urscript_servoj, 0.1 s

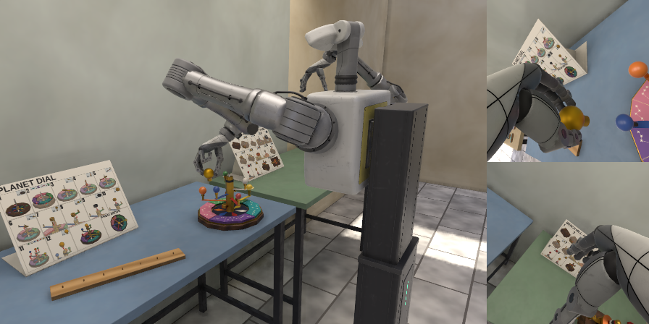R joints -8 90 58 122 98 -100 31, 408 -526 521, 0 0 -100, 100 0 0, 104, tips 9 -10 133, 25 112 135, 7 113 135, -11 113 131. L joints 105 32 -104 119 80 -99 131, 552 74 233, -18 33 -93, -85 -52 -2, 34, tips 14 -25 134, 26 -75 135, 7 -76 135, -11 -46 61. Torso joints 790. Base. Camera -329 1010 611, 58 -77 -26, -80 -60 -1
servoj([-0.1482, 1.5654, 1.0055, 2.1307, 1.7081, -1.7424, 0.5369]) # right
rq_move(0) # right
set_thumb([0.009, -0.010, 0.133]) # right
set_index([0.025, 0.112, 0.135]) # right
set_middle([0.007, 0.113, 0.135]) # right
set_ring([-0.011, 0.113, 0.131]) # right
servoj([1.8291, 0.5512, -1.8128, 2.0787, 1.4039, -1.7309, 2.2790]) # left
rq_move(171) # left
set_thumb([0.014, -0.025, 0.134]) # left
set_index([0.026, -0.075, 0.135]) # left
set_middle([0.007, -0.076, 0.135]) # left
set_ring([-0.011, -0.046, 0.061]) # left
set_torso([0.790])
set_base([0.000, 0.000, 0.0000])

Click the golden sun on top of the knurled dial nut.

servoj([-0.1485, 1.5641, 1.0049, 2.1335, 1.7079, -1.7408, 0.5390]) # right
servoj([1.9036, 0.4110, -1.7943, 1.9568, 1.5002, -1.7070, 2.2689]) # left
rq_move(208) # left
set_thumb([0.014, -0.034, 0.132]) # left
set_index([0.026, -0.072, 0.135]) # left
set_middle([0.007, -0.072, 0.134]) # left
set_torso([0.791])
set_base([0.000, 0.000, -0.0003])
